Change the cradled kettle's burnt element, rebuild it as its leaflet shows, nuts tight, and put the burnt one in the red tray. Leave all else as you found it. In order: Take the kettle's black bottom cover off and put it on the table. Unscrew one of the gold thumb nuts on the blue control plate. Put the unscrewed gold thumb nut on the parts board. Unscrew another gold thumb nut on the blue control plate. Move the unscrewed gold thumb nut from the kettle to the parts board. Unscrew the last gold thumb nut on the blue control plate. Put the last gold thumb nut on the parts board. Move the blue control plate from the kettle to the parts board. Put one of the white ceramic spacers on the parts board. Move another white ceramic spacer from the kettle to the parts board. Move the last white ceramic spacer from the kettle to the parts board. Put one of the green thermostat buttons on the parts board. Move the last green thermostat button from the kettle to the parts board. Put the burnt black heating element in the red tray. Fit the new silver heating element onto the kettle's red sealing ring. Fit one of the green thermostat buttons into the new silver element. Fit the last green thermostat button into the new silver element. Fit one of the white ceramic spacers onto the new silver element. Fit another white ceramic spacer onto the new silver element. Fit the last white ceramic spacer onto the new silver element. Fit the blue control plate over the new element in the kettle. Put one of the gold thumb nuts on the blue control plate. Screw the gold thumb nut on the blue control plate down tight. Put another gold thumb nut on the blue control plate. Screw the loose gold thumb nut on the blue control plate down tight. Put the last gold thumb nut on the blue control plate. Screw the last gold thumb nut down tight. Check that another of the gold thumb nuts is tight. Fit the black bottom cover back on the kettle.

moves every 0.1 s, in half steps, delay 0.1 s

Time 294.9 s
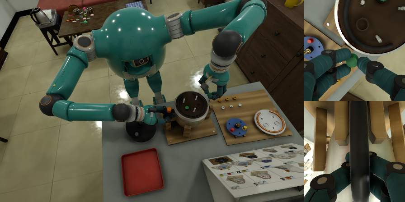C557 R502665331582554516481500598000t500514637i512498641m488494641e380630333 L547633343500600500432500573007t500512645i512488647m488488647e584590406

L615500555500512500500
L617500556501512499500
L617500556501514499500i500503499m500504499
L617500553501514499500
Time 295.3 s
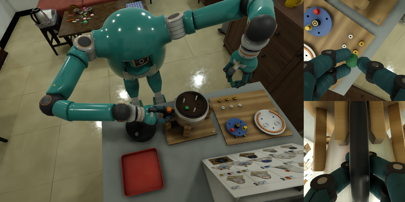C557 R502665331582554516481500598000t500514637i512498641m488494641e380630333 L570633354500600500438500579007t500512645i512488647m488488647e590594420

L614504553501512499500
L608524551500512500500
L599550546500512500500
L573582535501512499500
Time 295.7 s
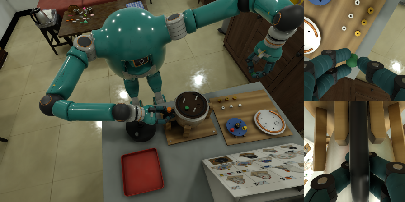C557 R502665331582554516481500598000t500514637i512498641m488494641e380630333 L595637365499600500446500584007t500512645i512488647m488489647e593599436

L546608522500512497500t500498499m500502499e502518537
L523624512499510499500e503518523
L507628504500508500500t500497499
Rt500517484 L500628503
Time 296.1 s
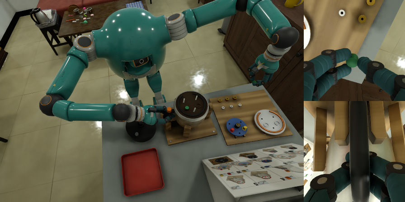C557 R502665331582555516481500598000t500514637i512498641m488494641e380630333 L604665370500600501454499589007t500512645i512488647m488489647e594603444

L499620501499502499500m500503499
L497600500
Rm500486492 L497574500
Rt500517485 L499544499
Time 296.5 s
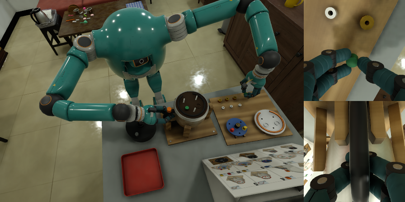C557 R502665331582555516481500598000t500514637i512497641m488494641e380630333 L604687370500600500455500589007t500512645i512488647m488489647e594603440

L500518500
Rm500486491 L500506500
L499504499
hold
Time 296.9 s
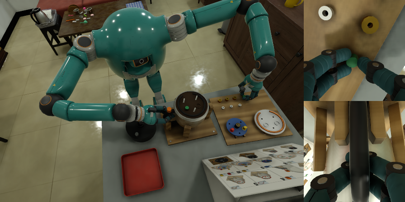C557 R502665331582554516481500598000t500514637i512498641m488494641e380630333 L604690370501600500454500589007t500512645i512488647m488489646e594604439

Lt500497499i500502499m500502499
Lt500499500i500501500m500501500
Lt500501500i500499500m500499500
Lt500502500i500497500m500497500
Lt500504500i500496500m500496500
Li500496500m500496500
Lt500504500
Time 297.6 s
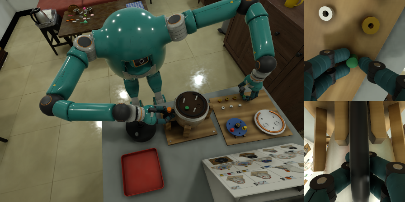C557 R502665331582554516481500598000t500514637i512497641m488494641e380630333 L604690370501600500454500589013t500515645i512485646m488486646e594604439

Li500497500
hold
Li500498501
Lt500501500i500498501
hold
Lt500499500
Lt500499500
L500498497
L500494497
